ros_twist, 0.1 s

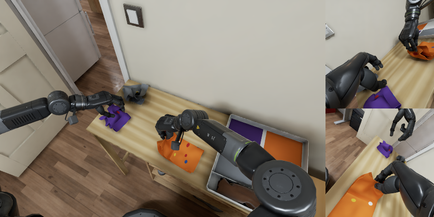R 480 65 921, 0 3 -100, 2 100 3, 0, tips 15 36 125, 24 50 126, 6 50 126, -10 43 56, -22 42 51. L 462 286 992, 24 -33 -91, -81 45 -38, 37, tips 15 -21 124, 24 -72 126, 6 -73 125, -10 -41 66, -21 -39 60. Base. Camera 182 -123 1613, 50 31 -81, 47 -88 -5

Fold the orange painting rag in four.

right_twist: {linear: {x: -0.003, y: -0.098, z: 0.035}, angular: {x: 0.27, y: -0.01, z: -0.01}}
right_gripper: {position: 0.000}
right_thumb: {thumb_x: 0.000, thumb_y: 0.000, thumb_z: 0.000}
right_index: {index_x: 0.000, index_y: 0.000, index_z: 0.000}
right_middle: {middle_x: 0.000, middle_y: 0.000, middle_z: 0.000}
right_ring: {ring_x: 0.000, ring_y: 0.000, ring_z: 0.000}
right_little: {little_x: 0.000, little_y: 0.000, little_z: 0.000}
left_twist: {linear: {x: -0.001, y: -0.003, z: 0.002}, angular: {x: 0.00, y: 0.00, z: 0.00}}
left_gripper: {position: 0.037}
left_thumb: {thumb_x: 0.000, thumb_y: 0.000, thumb_z: 0.000}
left_index: {index_x: 0.000, index_y: 0.000, index_z: 0.000}
left_middle: {middle_x: 0.000, middle_y: 0.000, middle_z: 0.000}
left_ring: {ring_x: 0.000, ring_y: 0.000, ring_z: 0.000}
left_little: {little_x: 0.000, little_y: 0.000, little_z: 0.000}
cmd_vel: {linear: {x: 0.000, y: 0.000}, angular: {z: 0.00}}
